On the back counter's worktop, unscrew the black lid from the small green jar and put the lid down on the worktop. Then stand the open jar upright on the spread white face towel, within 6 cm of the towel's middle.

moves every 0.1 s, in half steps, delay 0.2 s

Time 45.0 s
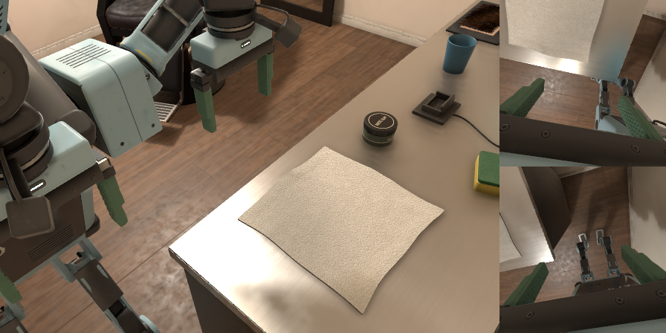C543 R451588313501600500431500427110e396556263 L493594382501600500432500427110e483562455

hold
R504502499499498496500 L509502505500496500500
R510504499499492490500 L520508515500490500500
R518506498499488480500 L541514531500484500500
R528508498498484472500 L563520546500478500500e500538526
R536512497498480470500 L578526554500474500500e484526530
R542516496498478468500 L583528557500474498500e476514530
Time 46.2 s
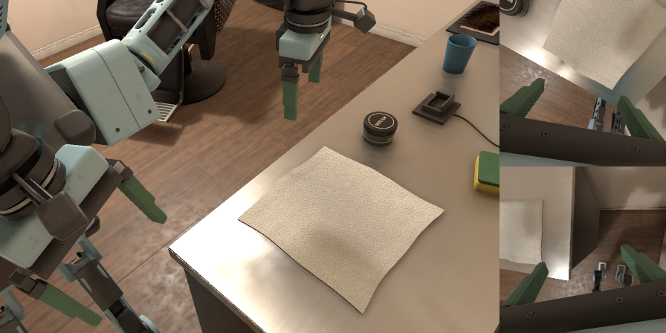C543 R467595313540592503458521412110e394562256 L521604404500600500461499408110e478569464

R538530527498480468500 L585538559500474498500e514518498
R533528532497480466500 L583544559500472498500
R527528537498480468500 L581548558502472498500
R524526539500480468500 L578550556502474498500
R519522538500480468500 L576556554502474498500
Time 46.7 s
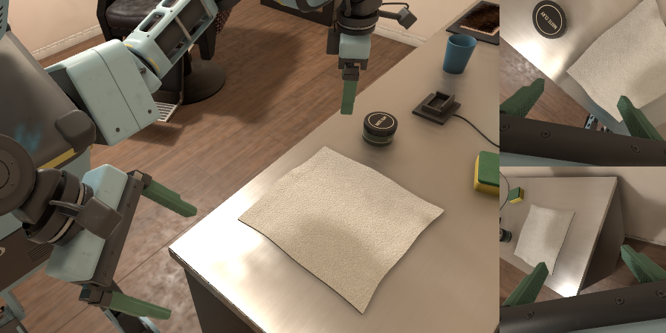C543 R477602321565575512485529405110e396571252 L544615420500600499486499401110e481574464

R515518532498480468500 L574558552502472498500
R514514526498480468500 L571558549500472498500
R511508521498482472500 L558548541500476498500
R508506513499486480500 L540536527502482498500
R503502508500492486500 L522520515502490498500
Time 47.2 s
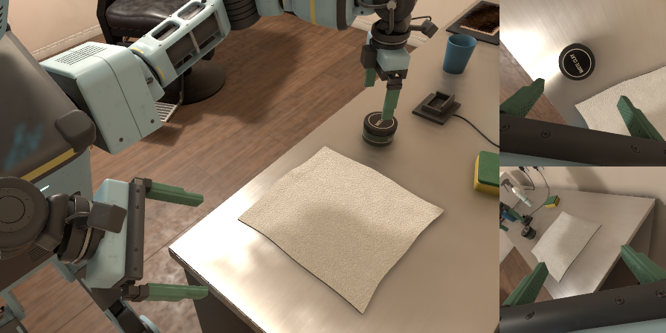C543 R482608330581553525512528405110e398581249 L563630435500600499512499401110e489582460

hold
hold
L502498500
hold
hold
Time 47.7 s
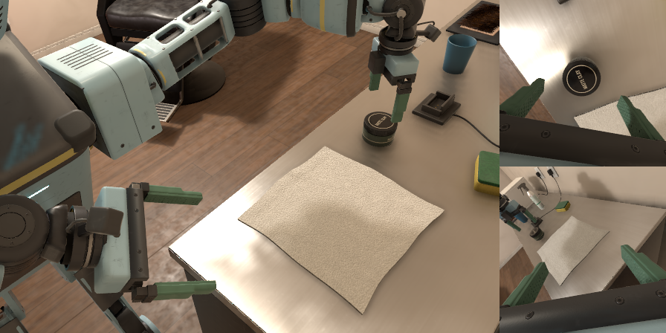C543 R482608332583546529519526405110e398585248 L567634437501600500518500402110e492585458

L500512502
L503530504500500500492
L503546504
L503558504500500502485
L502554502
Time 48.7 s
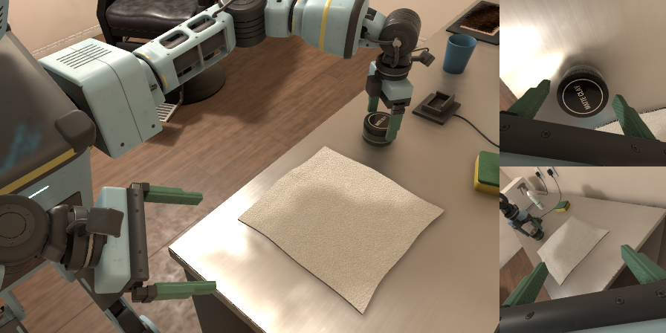C543 R482608331583547529519526405110e398585248 L567648438500600500518500402094e493591459

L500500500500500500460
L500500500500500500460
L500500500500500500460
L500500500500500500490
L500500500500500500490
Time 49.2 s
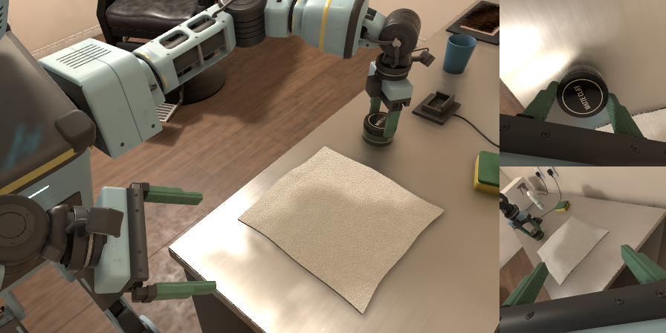C543 R482608331583547529519526405110e398585248 L567648438500600500518500402071e493591459

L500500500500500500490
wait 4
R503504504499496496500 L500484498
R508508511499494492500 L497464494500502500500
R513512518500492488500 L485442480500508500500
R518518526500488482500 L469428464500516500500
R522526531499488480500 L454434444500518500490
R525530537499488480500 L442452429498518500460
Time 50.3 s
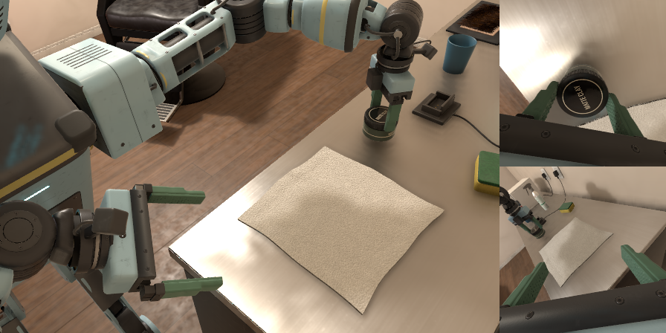C543 R484609334585542533524525406110e400589248 L566641436500600500515500401072e492588459

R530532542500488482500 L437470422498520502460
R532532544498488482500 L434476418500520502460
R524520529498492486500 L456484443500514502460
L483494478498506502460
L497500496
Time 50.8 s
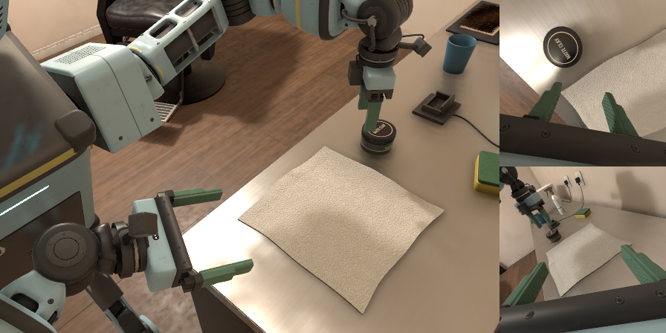C543 R491617345586527543539518410110e407605253 L551628417501600500497500400062e488580461

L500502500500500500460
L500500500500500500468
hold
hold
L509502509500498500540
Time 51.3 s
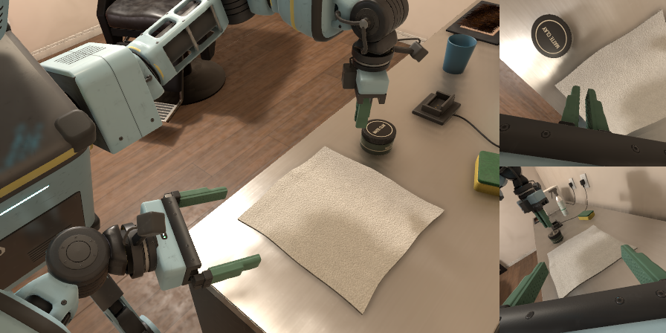C543 R492618346586525544541517410110e408607254 L549628414500600500494500400003e488579460

L521506521500494500540
L535512538500490500540
L547518550500488500540
L554522553500486500540
L551524552502486500540
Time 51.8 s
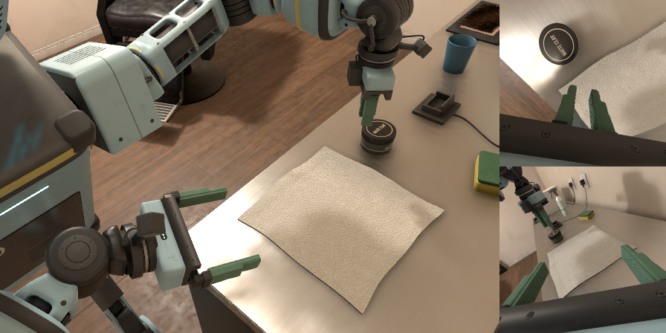C543 R492618346586525544540517410110e408607254 L553629419500600500498500400028e489580460

L538520539502490498540
L524514525500494498539
L512506513500496498500
L505502503
hold
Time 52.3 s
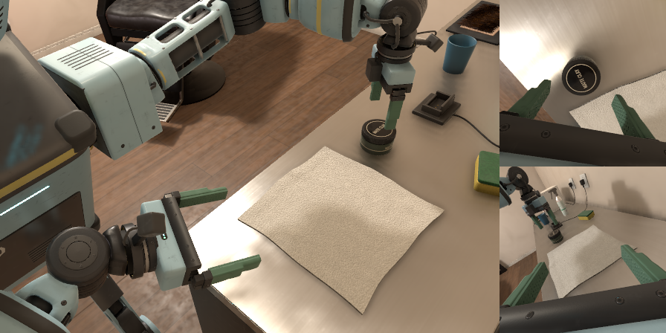C543 R492618346586525544540517410110e408607254 L564634431500600500509500400100e492584458

hold
L500518500
L500536500500500500492
L500550500
L500554500500500500492
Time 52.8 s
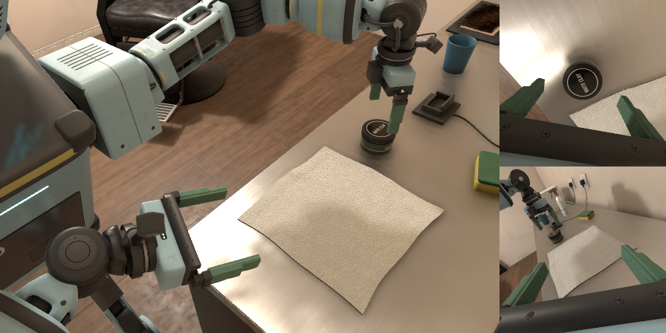C543 R492618346586525544541517410110e408607254 L565637431500600500510500400107e493585458

L500544500
L500528500
L500512498
hold
hold
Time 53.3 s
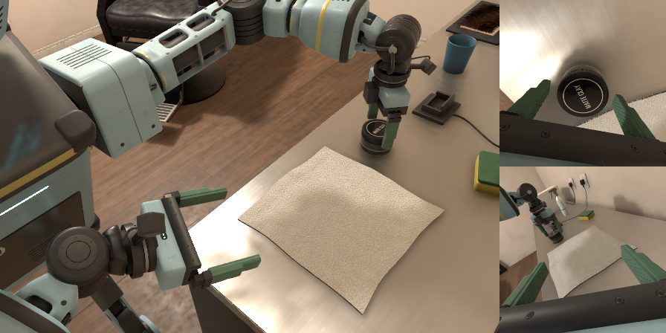C543 R492618346586525544541517410110e408607254 L565648431500600500510500400094e493590459

L500500500500500500460
L500500500500500500460
L500500500500500500460
L500500500500500500460
L500500500500500500490
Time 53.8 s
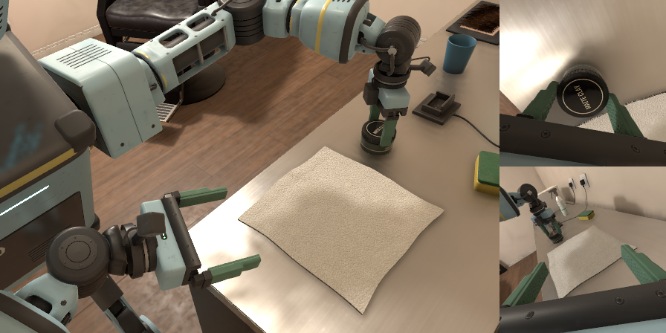C543 R492618346586525544540517410110e408607254 L565648431500600500510500400071e493590459

L500500500500500500490
L500500500500500500490
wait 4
R503500504500498498500 L498486500
R507500505499496494500 L498468498500502500500
R509502509499496492500 L488444486500508500500
R514504514499494492500e505536509 L474430469500514500500
R519504518501494490500e508548517 L459434451500516500500
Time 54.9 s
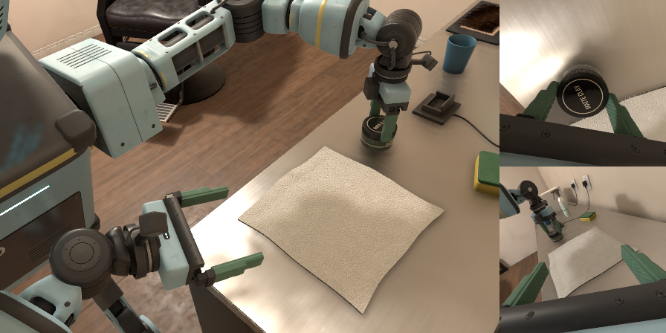C543 R493618347586523545543515411110e408608254 L564644431500600500508500400071e493589459

R523504521501494490500e511550521 L447450437500516500500
R528506526499494490500e514554530 L440464429500516502500
R532508528499494490500e513564537 L437472426498516502500
R532506530500494488500e512564541 L437474426498516500500
R530508530501492490500e510556543 L435476424500518500500
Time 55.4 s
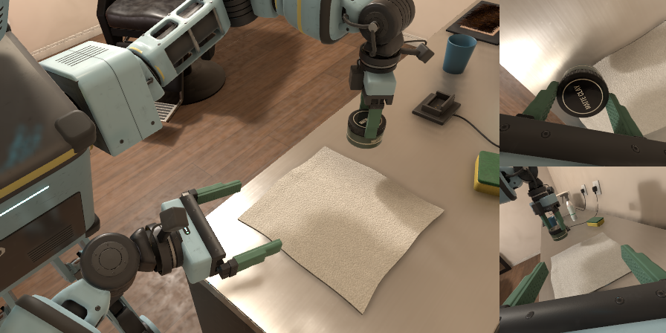C543 R499620353585515550549511413110e411620259 L552629415500600501493501400071e489580459

R530508530501492490500e510546543 L437474424500518502500
R530508528501494490500e512536541 L437476422498516502500
R528508526499494490500e511528537 L437478424498516502500
R526504525498494488500e509522533 L435478424498516500500
R521504521500494488500e508516529 L435482422498516500500
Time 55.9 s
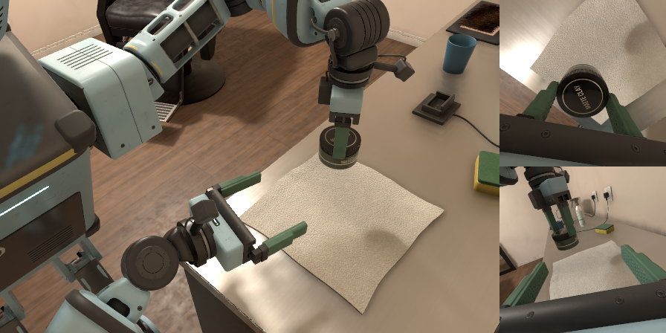C543 R508622361583507556556506417110e414633271 L535623394500600500477500403071e489573456

R519506518501494490500e506514525 L437486424498516502500
R516504516499496494500e505510524 L439490426500518502500
R514504514499498496500e507506519 L444494431498516500500
R512504511e506506517 L456496447498512500500
R509504509e504506516 L471498466498510502500
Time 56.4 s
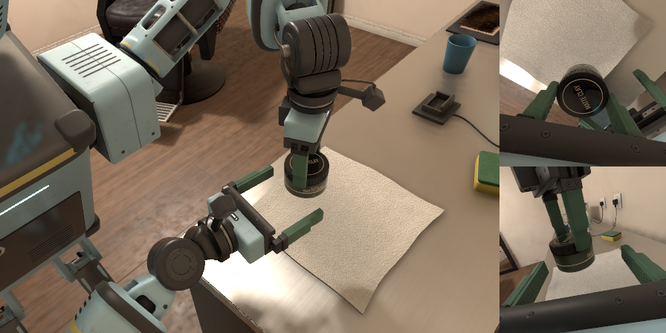C543 R513623367580500560560500420110e416637279 L518618373500600501462501408071e490560445

R507500507e502506514 L487498482
R507502505e501506510
Re501504506
hold
hold
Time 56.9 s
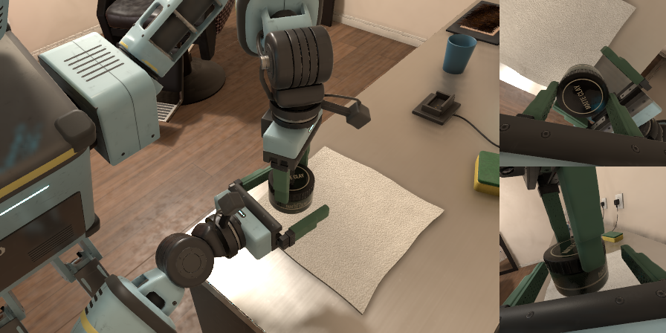C543 R516624369580500560560500420110e417639283 L513618366499600500457500410071e490556439

hold
R496502503500500500480
R493504505500500500460
R494502503500500500460
R498500500500500500460
R500500500500500500460
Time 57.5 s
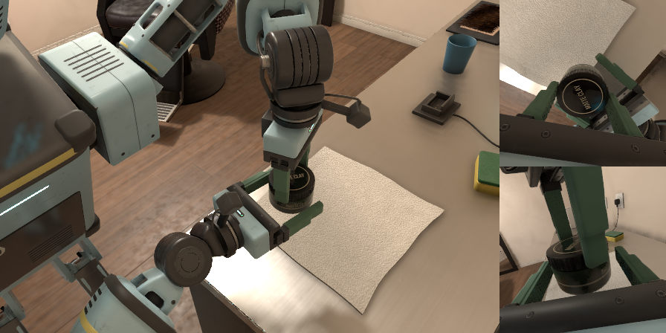C543 R515624369580500560560500420086e416640283 L513618366500600500457500410071e490556440

R500500500500500500490
R500500500500500500490
R500500500500500500490 L500500500500496500500
L500500500500472500500
L500498500502444500500
L502498498502414498500
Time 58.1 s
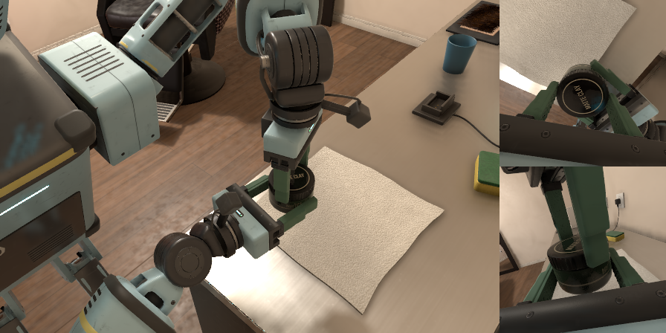C543 R515625370579500561561500421070e416640283 L513618367499600500459500409071e490556440

L502500500500396498500
L500500500500390500500
R500500502 L500500502502394500500e469458478
L500500500502400500500e475468483
L500498498502402498500e489484491
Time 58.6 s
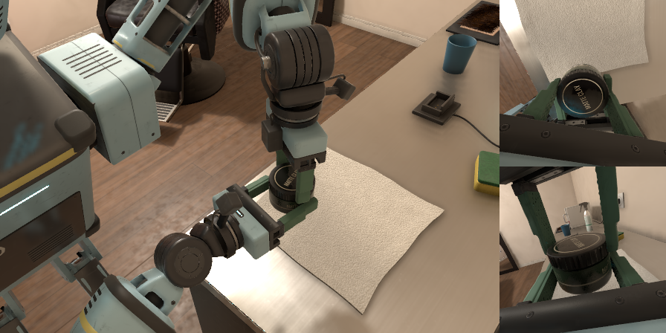C543 R515625369580500560560500420070e416640283 L513618366500600500541500409071e486549437

R500500500 L500500500500404498500e498496498
L500500500500404500500e502504502
L500500500500402500500e500502500
L500500500500404500500e498498498
L500498500500404500500e502502502
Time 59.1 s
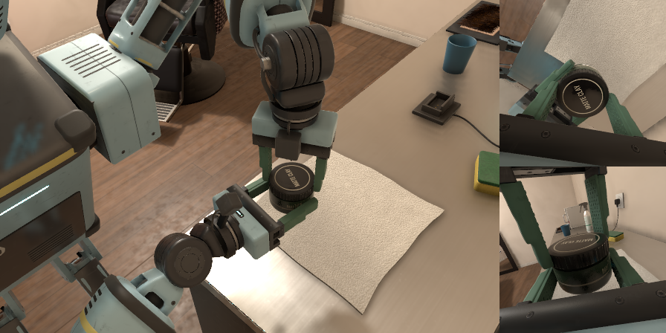C543 R515625369580500560560500420070e416640283 L513618366500600500597500478071e483545435

L500500500502402500500e504504501
L502500500502402498500e500500498
R500500500 L500500500500404498500e498500500
R498500500 L500500500500402498500e502502502
L500500500500404500500e502500500
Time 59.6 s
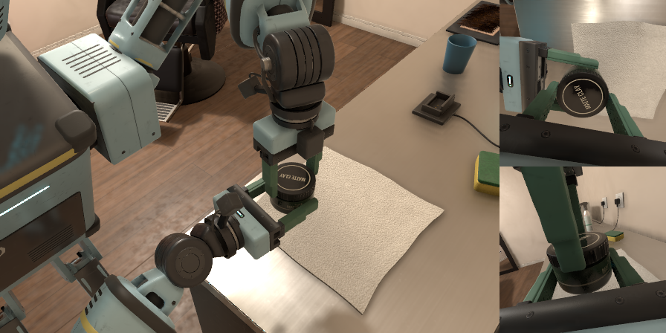C543 R515625369580500560560500420070e416640283 L513618366500600500577500564071e483545435

L502500500500402500500e500498498
L502500498502402498500e500502500
L500500500502402498500e502504500
L500500500500404500500e495496497
R500500500 L502500500500404500500e495494497
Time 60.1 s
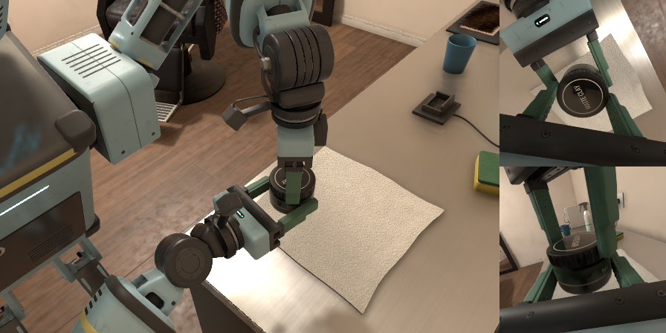C543 R515625369580500560560500420070e416640283 L513618366500600500495500600071e483545435

L502500500502402498500e498496498
L502500500502402498500e498496498
L500500500500402498500e500500500
R498500500 L500500500500404500500e495494497
L500500500500416500500e498496498
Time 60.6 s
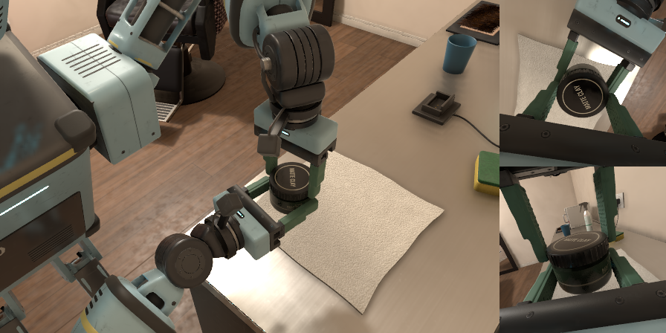C543 R515625369580500560560500420070e416640283 L513618366500600500418500557071e482544434

L500498500502432500500
R500500500 L500492500502462500500
L500484500500488500500
L500488500e499504506
hold
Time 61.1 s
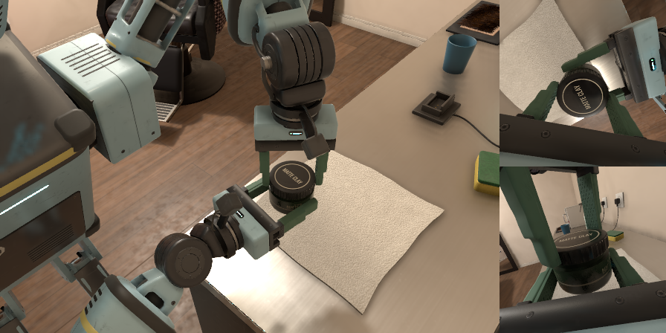C543 R515625369580500560560500420070e416640283 L513617366500600500400500501071e481542433

hold
hold
L503484506500506500500
L512472514500514500500
L531472536500522500500
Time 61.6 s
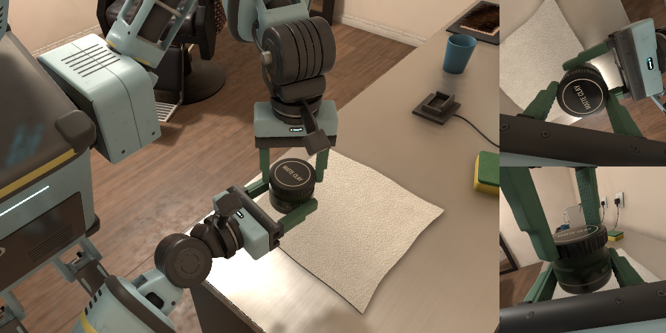C543 R515625369580500560560500420070e416641283 L513615366500600500400500502071e481543434

L553480561500526500500
L565494576500528500500
L567508580500530498500
L565520580500530498500
L563530580502530498500
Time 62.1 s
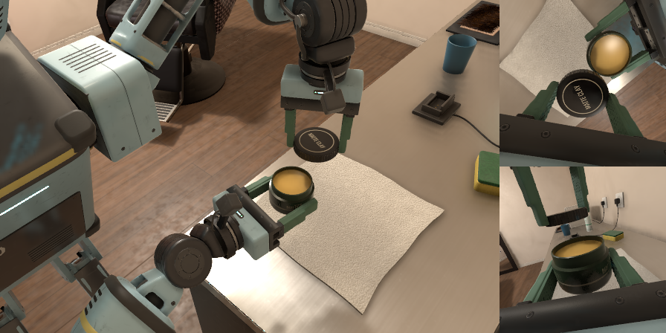C543 R515625369580500560560500420070e416641283 L525611381500600499403500524071e481549443

L563542576502530500500e517560536
L563550574502530500500
L560554572502530498500
L560554571502528498500
L560556571500528498500
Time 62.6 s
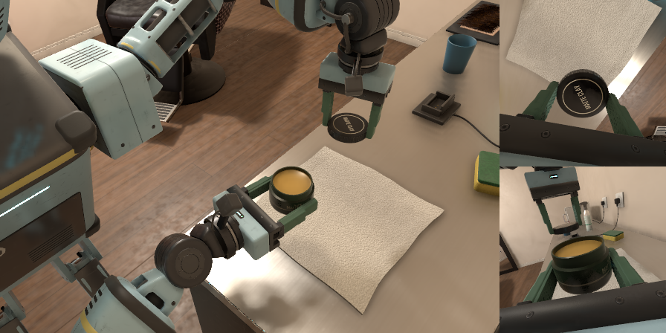C543 R515625369580500560560500420070e416641283 L542621402499600500414500550071e485565455

L560556572500530498500
L560556572502530498500
L558558569502530498500
L551568560502530498500
L541574547502530498500
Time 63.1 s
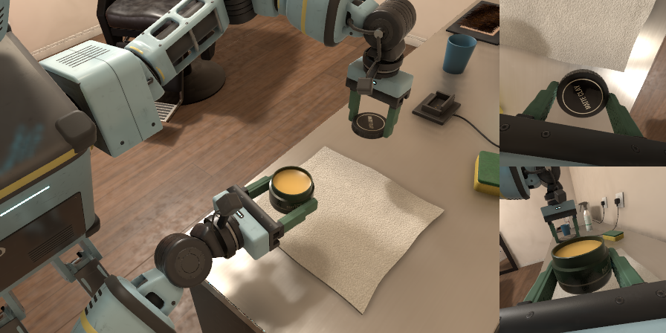C543 R515625369580500560560500420070e416641283 L557636422500600500431500572071e489578459

L526570529500528498500
L512560514500526500500
L505542505502520498500
L502528502502510498500
L500512500500504500500
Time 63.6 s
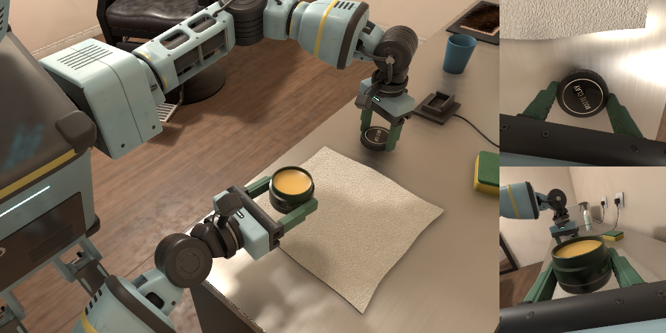C543 R515625369580500560560500420070e416641283 L565654431500600500452500588071e493590459

L500504500
hold
hold
L500502500500500500523
hold
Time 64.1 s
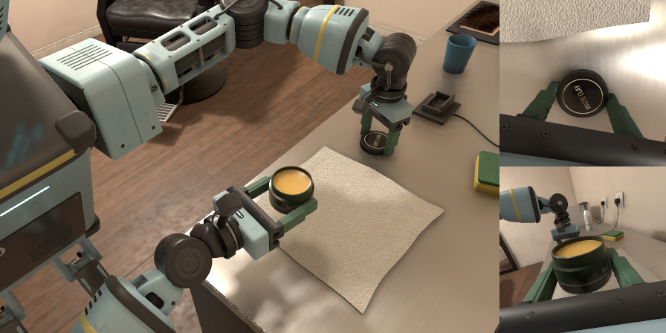C543 R515625369580500560560500420070e416641283 L565657431500600500455500589071e493592459

hold
hold
L500496500
L500484498500506500500
L497466496500514500500
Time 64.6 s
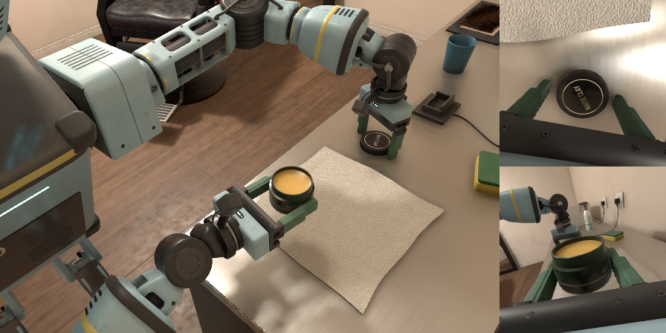C543 R515625369580500560560500420070e416641283 L565657431500600500455500589094e493592459

L490438489500522500500
L481418476500528500500
L464418458500532500500
L452428444500532500500
L447434435500530500500
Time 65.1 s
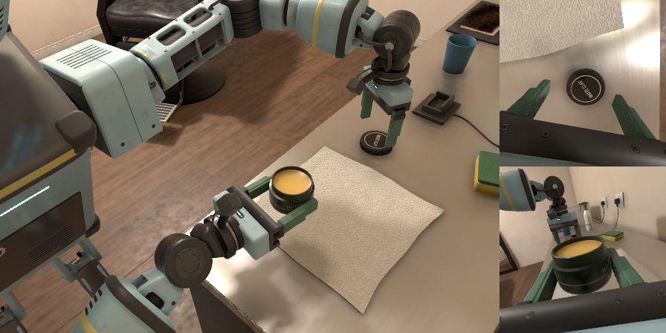C543 R515625369580500560560500420070e416641283 L562642427500600500472500596094e492586459

L442440433500530502500e492476499
L442442431498532502500
L442444431498532502500
L442444431500530502500
L442444429500530500500
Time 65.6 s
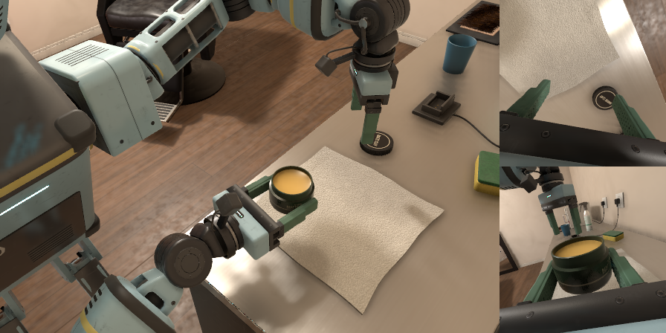C543 R515625369580500560560500420070e416641283 L547624409500600500502500600094e488577459

L440448428498530500500
L437454426498530502500
L437462424498532502500
L435472422500532502500
L432480418500530500500
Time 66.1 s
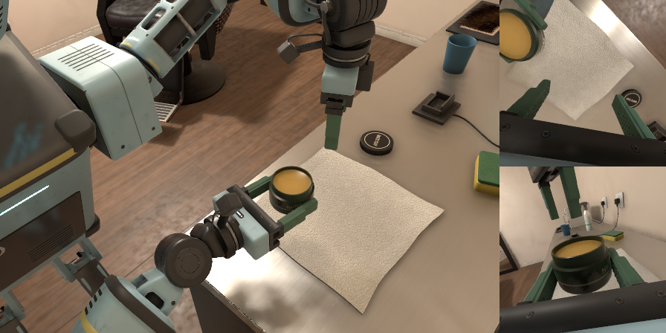C543 R515625369580500560560500420070e416641283 L531610389500600500531499595094e487565453

L434492418498530500500
L444524431498526502500
L459556449498520502500
L478568473496512501500
L491564491
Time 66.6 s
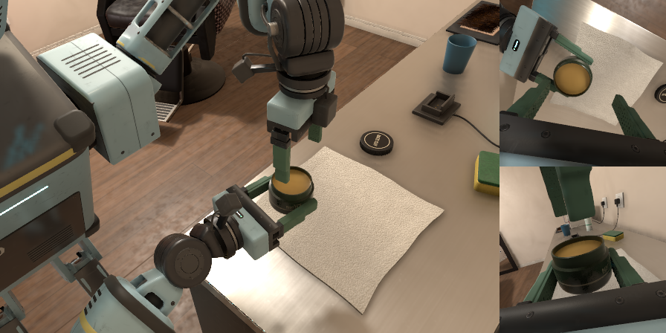C543 R515625369580500560560500420070e416641283 L514610369500600501556499583094e488554441

L498548500
L500532500
L500516500500500500500
L500504500
hold
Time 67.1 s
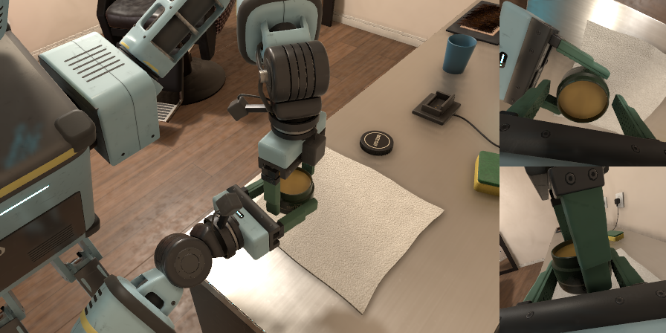C543 R515625369580500560560500420070e416641283 L513624366500600500559500581094e491557439

L500500500500500500460
L500500500500500500460
L500500500500500500460
L500500500500500500460
L500500500500500500490
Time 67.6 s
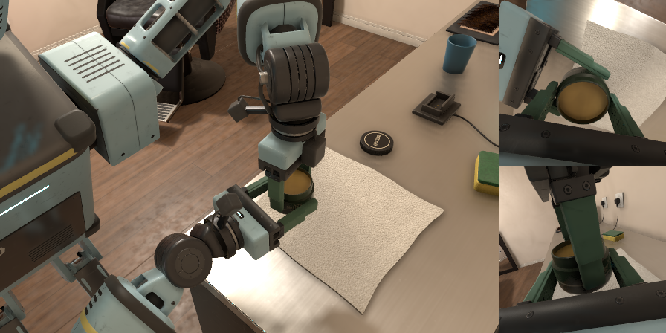C543 R515625369580500560560500420070e416641283 L513624366500600500559500581071e491557439

L500500500500500500490
L500500500500500500490
hold
hold
hold
hold
R500500500500500500526
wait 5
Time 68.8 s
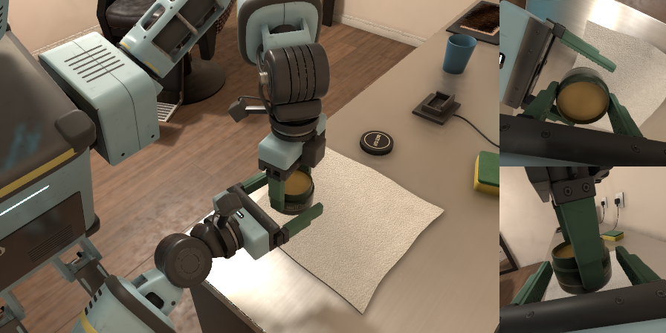C543 R515625369580500560560500420096e416641283 L513624366500600500559500581071e491557439

R491498495500500500505
R478496485
R459494467500500500507
R437492452
R422490444 L506502501
R417488441e439528438 L517508508
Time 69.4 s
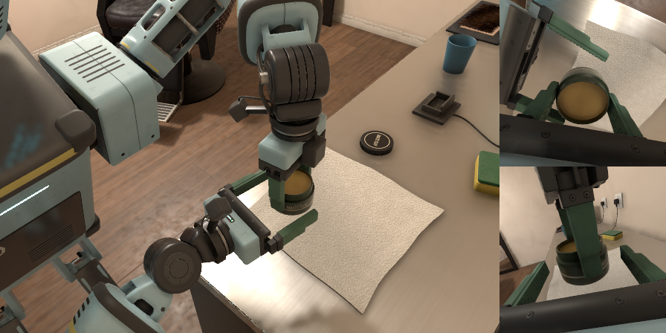C543 R510624366580500560560500420107e413642278 L513624366500600500559500581071e491557439

R430488449e445524451 L537518519
R451492464e461510463 L559530530
R473496481e477502477 L574540538
R489500493e491502491 L576548540
R498500498e498500498 L567558535
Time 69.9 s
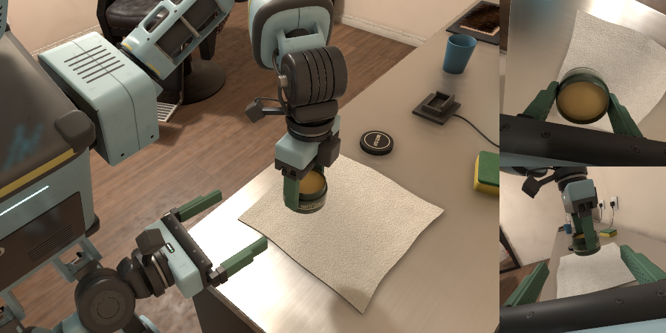C543 R491621351580500560560500420107e399648263 L520628370500600500559500581071e493561441

L552568527
L535570517
L517562510
L506546503
L500530500
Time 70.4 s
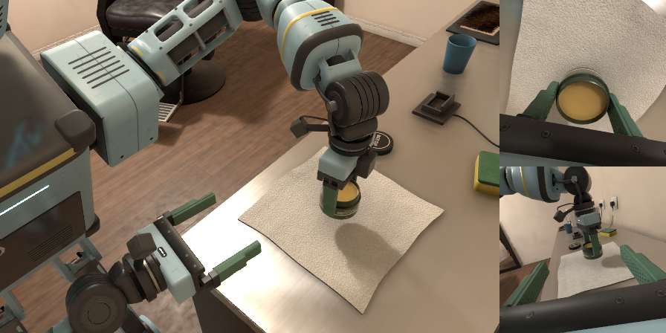C543 R490621350580500560560500420107e398648262 L536645379500600500559500581071e498571443

L500516500498500500500
L500506500
hold
hold
hold
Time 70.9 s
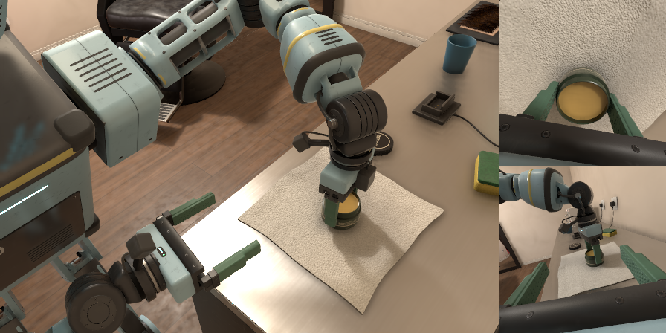C543 R490621351580500560560500420107e398648262 L537652380500600500559500581071e499573442

L500506500500500500525
hold
hold
hold
L498496500500500500506
L500480500
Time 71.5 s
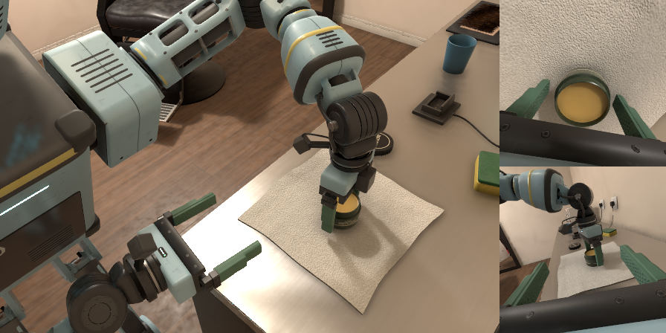C543 R490621350580500560560500420107e398648262 L538653380500600500559500581096e500573442

L500460502500500500506
L501430508e484488516
L498406516e479486523
L498398529e474488530
L497404537
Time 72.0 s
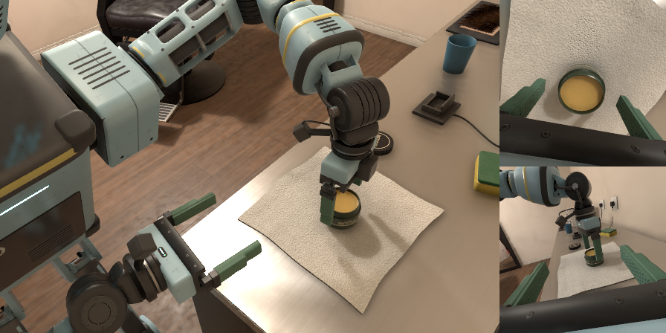C543 R490621350580500560560500420107e398648262 L537644381500600500559500581108e497572444

L497430535
L496456529
L498482516
L501494504
hold
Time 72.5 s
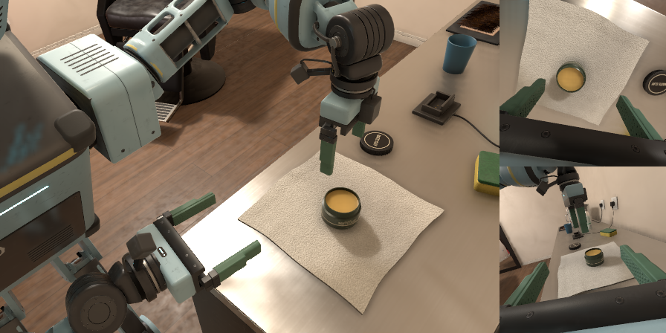C543 R490621351580500560560500420107e398648262 L536622389500600499559500581108e491570452

hold
hold
hold
hold
hold
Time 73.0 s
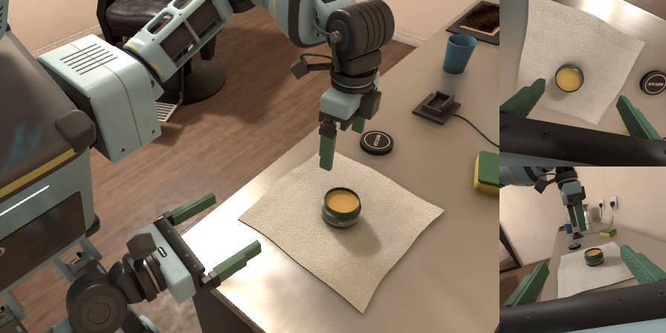C543 R490621351580500560560500420107e398648262 L536621389500600500559500581108e491570452

hold
hold
hold
hold
hold
